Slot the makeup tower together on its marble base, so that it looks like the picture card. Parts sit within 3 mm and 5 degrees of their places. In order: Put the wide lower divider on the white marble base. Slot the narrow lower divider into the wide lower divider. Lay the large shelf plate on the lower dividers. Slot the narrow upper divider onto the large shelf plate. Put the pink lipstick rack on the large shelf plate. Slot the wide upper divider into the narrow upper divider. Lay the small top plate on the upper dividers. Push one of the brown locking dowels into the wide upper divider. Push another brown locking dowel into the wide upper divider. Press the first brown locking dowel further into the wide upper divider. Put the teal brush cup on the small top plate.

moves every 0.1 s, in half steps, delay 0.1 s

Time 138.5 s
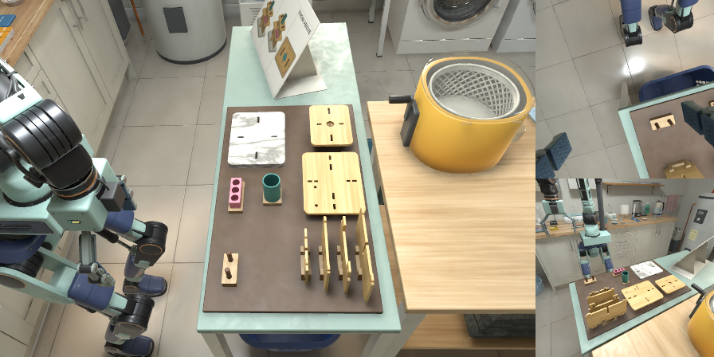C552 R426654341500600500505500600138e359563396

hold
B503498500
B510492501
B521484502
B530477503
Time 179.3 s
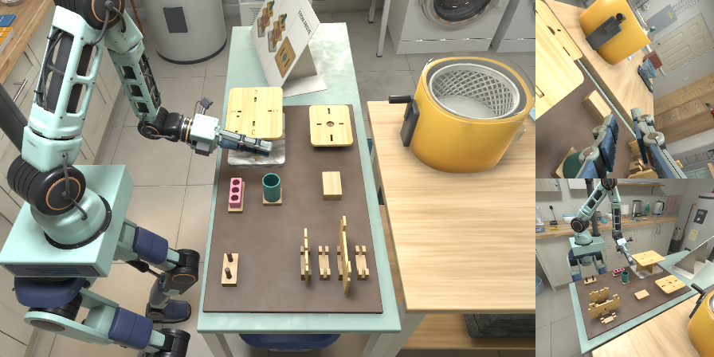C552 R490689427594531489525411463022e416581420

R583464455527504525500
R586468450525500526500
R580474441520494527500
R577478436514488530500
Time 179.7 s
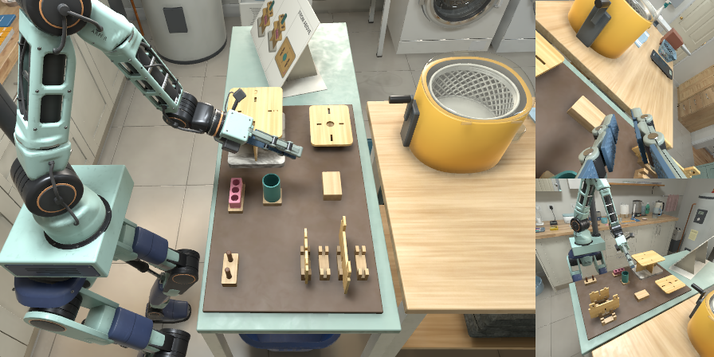C552 R509682416587550495541425448022e412570397

R564486430509484533500
R548494432502480532500
R534504432496480533500
R520514435492480534500
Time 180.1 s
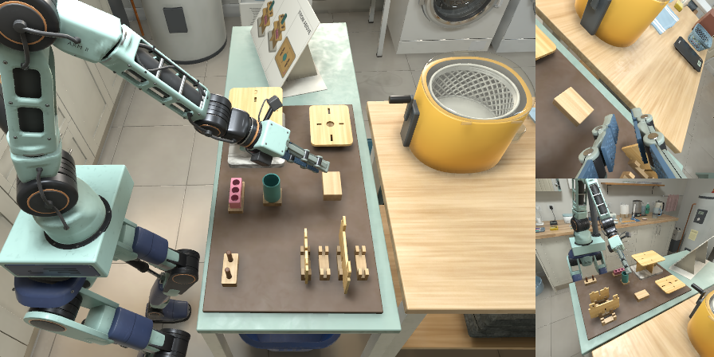C552 R519680402574567506561437452022e411567387

R507518442492480532500
R496520440492480532505
R491522443490482533500
R490524447490482531500
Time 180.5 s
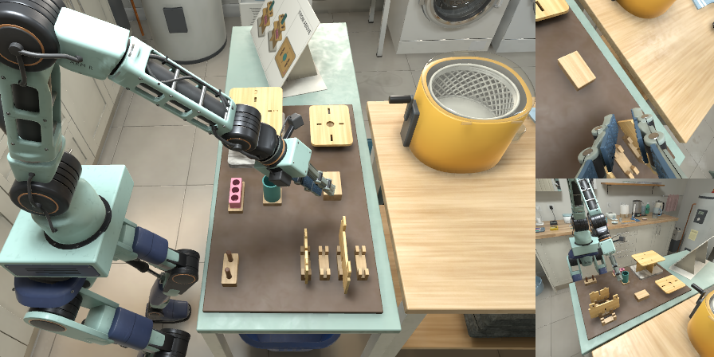C552 R520685387551585511583455467027e416569376

R488528449488482531500
R486530450488482531500
R482532451488482533500
R480532451488484533500
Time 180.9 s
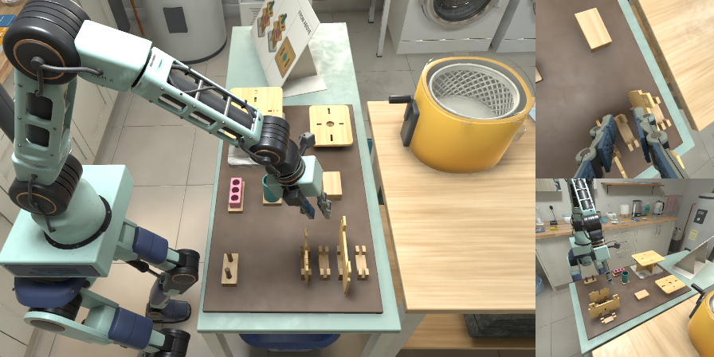C552 R517691376528596509595474483027e425573373

R478530451488486531500
R479528455488486531500
R482522461489488527500
R488518470492490520500
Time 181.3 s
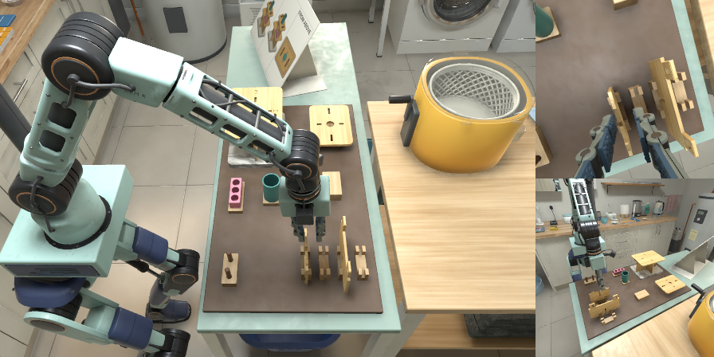C552 R512697367505600502600495495027e435580372

R491510485496494511500
R497504496
hold
hold
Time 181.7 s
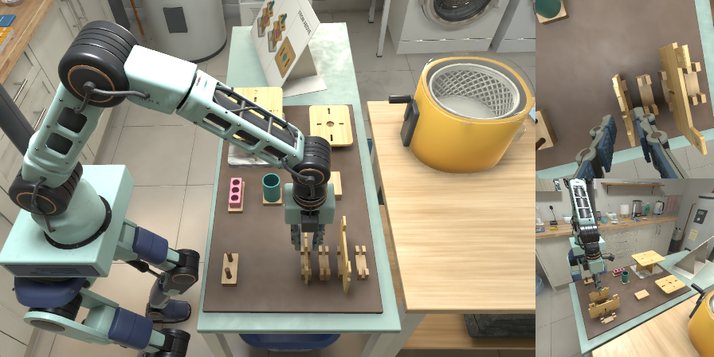C552 R511698365500600501600500498027e437581372

R500524502498500500494
R500548502498500500489
R500556502
R498546500
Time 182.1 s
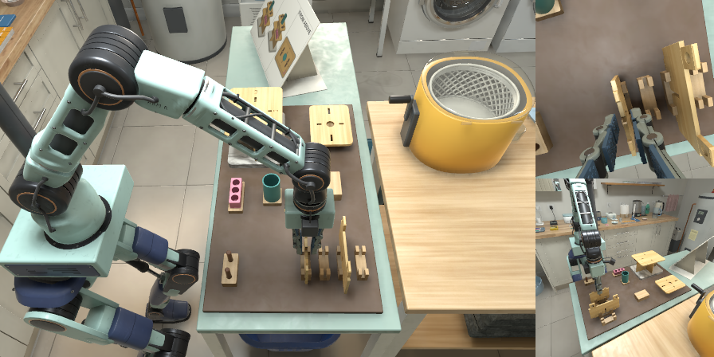C552 R511705365499600500600501498016e440583372

R498528500
hold
hold
R500498500500500500484
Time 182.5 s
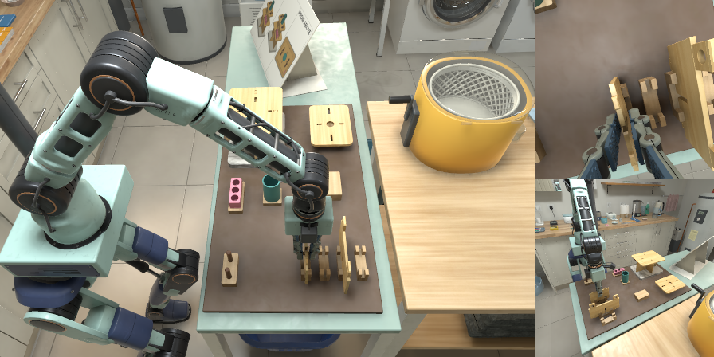C552 R511710365500600500600500498016e442586372

hold
hold
hold
hold
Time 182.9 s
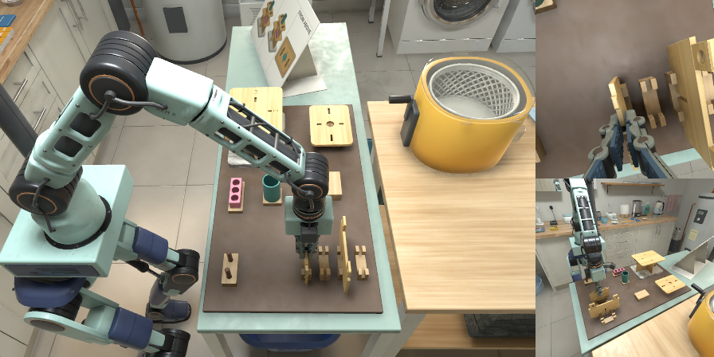C552 R511710365499600500600501498006e442586372

hold
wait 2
R500466500
R499432504
R496414519500492500500
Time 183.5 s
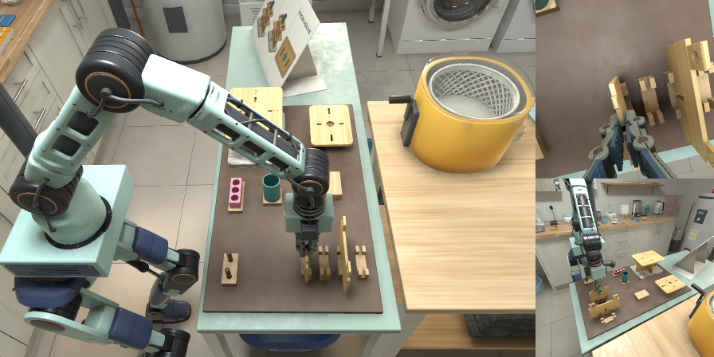C552 R511703365500600500600500498005e439583373

R489416537500484500500
R481436559500474502500
R477460578500466502500
R475476589500464500500
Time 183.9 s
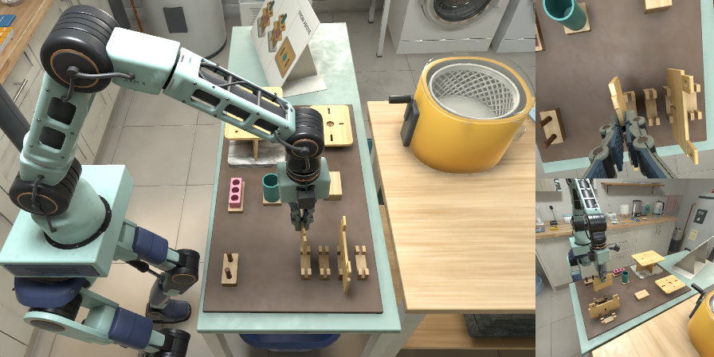C552 R508689377500600500599500516005e430576377

R471480589500464500500
R471480589500462502500
R473480589500462502500
R474482587500464502500
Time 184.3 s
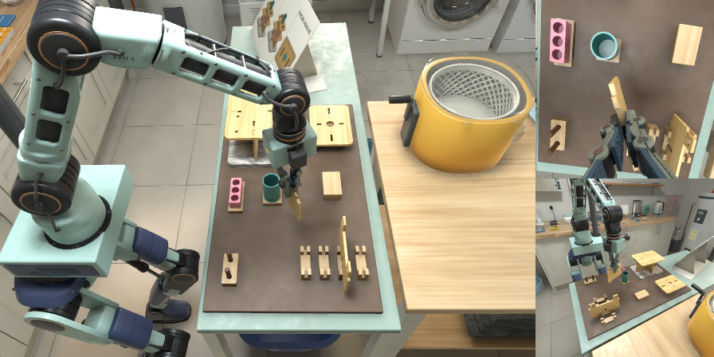C552 R501684397500600499590501544005e425573382

R476482584502464500500
R477482588502464500500
R475482589500462502500
R475482591500462502500
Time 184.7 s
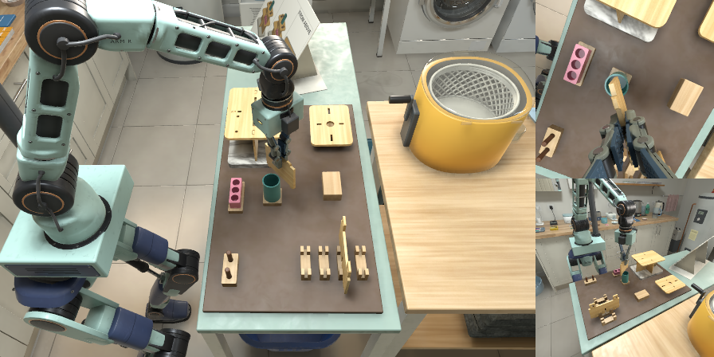C552 R496680417500600499574501567005e422572386

R475482589502464500500
R473480589502464500500
R472482585500464500500e503506516
R473482589500462500500
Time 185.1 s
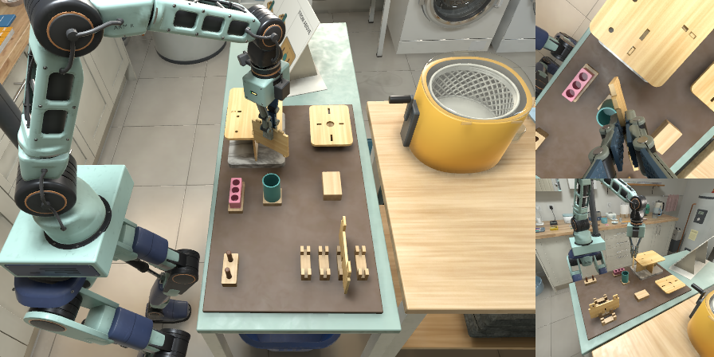C552 R490676436500600499553501585005e422573391

R473480589500462502500
R473478591502462502500
R473480591502464500500
R475484589502464500500
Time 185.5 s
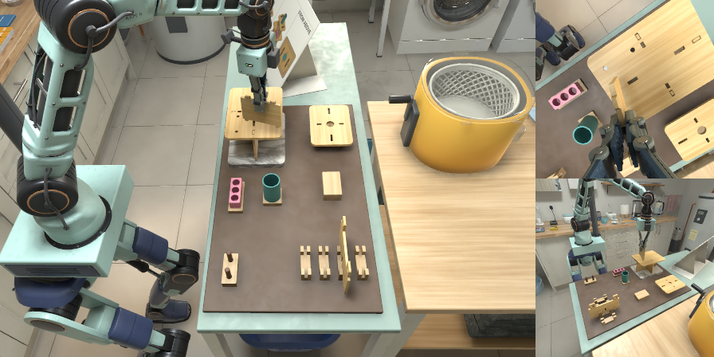C552 R484671456499600500527501596005e424576397

R478490584500464500500
R481510569500470500500
R484530552502478500500
R489540529502488500500
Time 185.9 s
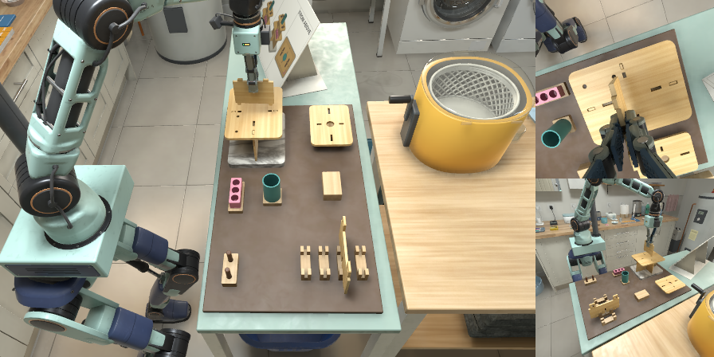C552 R480672470499600499506501600005e427579403

R495538507
R500522500
R500506500
hold
